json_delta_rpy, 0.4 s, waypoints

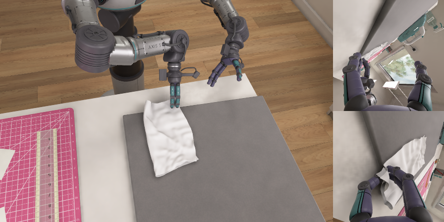R 374 -250 876, 38 -55 -74, 42 -61 67, 0, tips 0 -8 96, 8 2 97, -8 3 97. L 466 -133 921, 23 -93 -29, 74 -3 67, 83, tips 0 50 95, 8 -49 96, -8 -49 96. Camera 583 -679 1510, -28 51 -82, 85 52 3

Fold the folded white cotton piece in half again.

{"right": {"position": {"x": 2.6, "y": -4.2, "z": 20.0}, "rotation": {"roll": 4.4, "pitch": 3.3, "yaw": 3.0}, "thumb": {"thumb_x": 0.0, "thumb_y": 6.2, "thumb_z": -2.7}, "index": {"index_x": 0.0, "index_y": -3.9, "index_z": -1.8}, "middle": {"middle_x": 0.0, "middle_y": -4.1, "middle_z": -1.9}}, "left": {"position": {"x": -0.1, "y": -0.4, "z": 0.2}, "thumb": {"thumb_x": 0.0, "thumb_y": -0.1, "thumb_z": 0.0}, "index": {"index_x": 0.0, "index_y": 0.1, "index_z": 0.1}, "middle": {"middle_x": 0.0, "middle_y": 0.1, "middle_z": 0.1}}}
